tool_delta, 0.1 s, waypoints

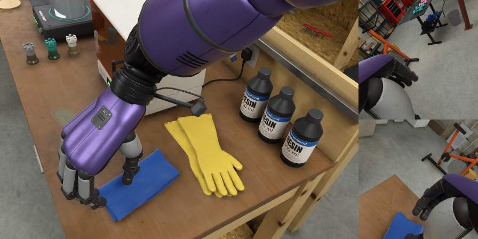R -104 637 409, 6 100 5, -75 7 -66, 53, tips 27 42 217, 37 121 219, 7 122 219, -22 121 213, -48 125 191. L -417 543 -253, 0 100 0, 97 0 -26, 168, tips 26 19 216, 37 -182 218, 7 -183 219, -22 -184 213, -49 -181 180. Camera 1582, 6 70 71, 100 -8 0

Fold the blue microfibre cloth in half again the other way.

R499503529499500500493t500503500i500498500m500496500r500498500l500497500 L501500500500500500500
